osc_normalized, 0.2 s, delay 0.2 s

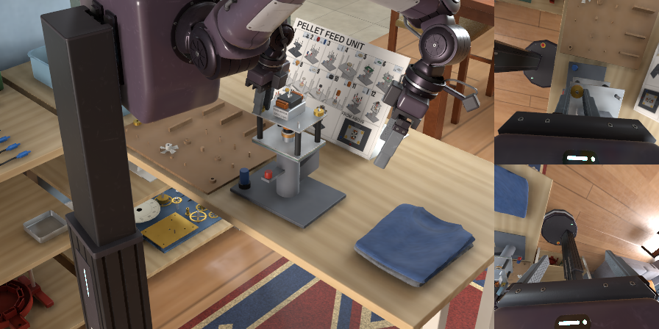R 270 -440 1208, -36 17 -92, -73 -67 16, 110. L 360 82 1023, -8 16 -98, 95 32 -3, 23. Base. Camera -537 -1252 1914, 45 70 -55, 84 -55 -1

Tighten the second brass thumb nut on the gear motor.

[0.000, 0.003, 0.001, 0.000, 0.000, 0.000, -1.00, -0.002, 0.003, -0.001, -0.055, 0.091, -0.544, 0.32, -0.002, 0.000, 0.001]
